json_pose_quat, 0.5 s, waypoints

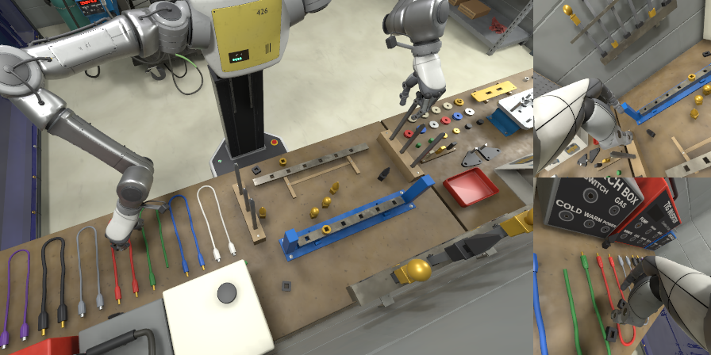R 509 -557 907, -18 -13 -98, 62 -78 -1, 27, tips 14 21 134, 16 81 136, 7 47 80, -11 44 71. L 541 332 1148, 0 0 -100, -100 0 0, 24, tips 14 -22 134, 16 -79 135, 7 -47 80, -11 -44 71. Base. Camera 881 -251 1727, -44 18 -88, 38 93 0
{"right": {"position": [0.509, -0.557, 0.907], "rotation": [0.034, 0.939, 0.327, -0.106], "gripper": 0.027, "thumb": [0.014, 0.021, 0.134], "index": [0.016, 0.081, 0.136], "middle": [0.007, 0.047, 0.080], "ring": [-0.011, 0.044, 0.071]}, "left": {"position": [0.541, 0.332, 1.148], "rotation": [0.000, 0.706, -0.708, 0.001], "gripper": 0.024, "thumb": [0.014, -0.022, 0.134], "index": [0.016, -0.079, 0.135], "middle": [0.007, -0.047, 0.080], "ring": [-0.011, -0.044, 0.071]}, "base": [0.000, 0.000, 0.000]}

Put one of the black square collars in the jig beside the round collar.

{"right": {"position": [0.478, -0.650, 0.855], "rotation": [0.032, 0.948, 0.298, -0.102], "thumb": [0.013, 0.021, 0.134]}}
